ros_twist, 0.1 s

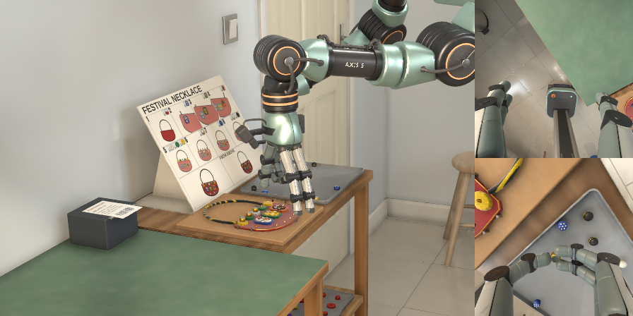R 317 -468 34, 0 0 -100, -3 -100 0, 4, tips 0 -12 130, 12 8 131, -12 10 131. L 614 134 244, 0 0 -100, 0 -100 0, 126, tips 0 75 145, 12 -74 147, -12 -74 147. Base. Camera 1195 1283 699, -38 -88 -29, -91 41 -4

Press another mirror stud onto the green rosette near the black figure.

right_twist: {linear: {x: 0.112, y: 0.121, z: 0.015}, angular: {x: 0.01, y: 0.00, z: 0.61}}
right_gripper: {position: 0.000}
right_thumb: {thumb_x: 0.000, thumb_y: 0.000, thumb_z: 0.000}
right_index: {index_x: 0.000, index_y: 0.000, index_z: 0.000}
right_middle: {middle_x: 0.000, middle_y: 0.000, middle_z: 0.000}
left_twist: {linear: {x: 0.000, y: 0.000, z: 0.000}, angular: {x: 0.00, y: 0.00, z: 0.00}}
left_gripper: {position: 0.126}
left_thumb: {thumb_x: 0.000, thumb_y: 0.000, thumb_z: 0.000}
left_index: {index_x: 0.000, index_y: 0.000, index_z: 0.000}
left_middle: {middle_x: 0.000, middle_y: 0.000, middle_z: 0.000}
cmd_vel: {linear: {x: 0.000, y: 0.000}, angular: {z: 0.00}}
